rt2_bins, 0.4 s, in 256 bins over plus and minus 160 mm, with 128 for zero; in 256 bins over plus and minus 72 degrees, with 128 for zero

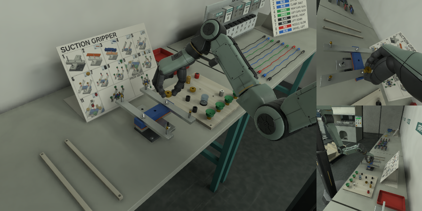R 271 -537 133, 3 -2 -100, 96 -28 3, 21, tips 19 36 148, 31 75 150, 8 76 149, -13 52 68. Base. Camera 611 142 669, -32 -71 -62, -93 36 6

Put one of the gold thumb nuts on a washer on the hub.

0 151 137 131 127 128 156 241 128 128 128 128 128 128 128 128 128 128 128 128 128 128 128
